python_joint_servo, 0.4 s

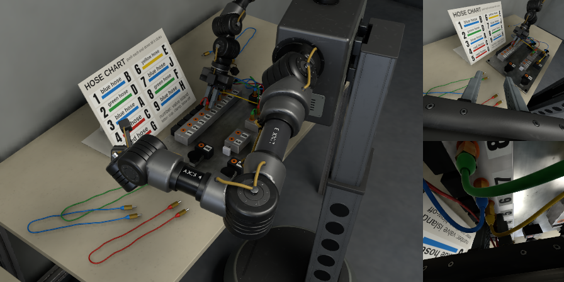R joints 72 38 -112 117 -32 -22 75, 414 -112 64, 12 49 -86, -97 24 0, 13. L joints 128 101 -123 111 -57 44 -133, 386 436 329, 30 -81 -50, -94 -34 0, 40. Torso joints 873. Base. Camera -114 1291 1232, 26 -70 -67, -93 -36 1
right.servo_j([1.265, 0.667, -1.957, 2.034, -0.565, -0.391, 1.310])
right.gripper.move(0.013)
left.servo_j([2.242, 1.761, -2.143, 1.935, -1.004, 0.764, -2.318])
left.gripper.move(0.040)
torso.move(0.873)
base.move(0.000, 0.000, 0.000)

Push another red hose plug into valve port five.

right.servo_j([1.268, 0.667, -1.956, 2.035, -0.567, -0.389, 1.312])
right.gripper.move(0.028)
left.servo_j([2.241, 1.762, -2.143, 1.935, -1.003, 0.764, -2.319])
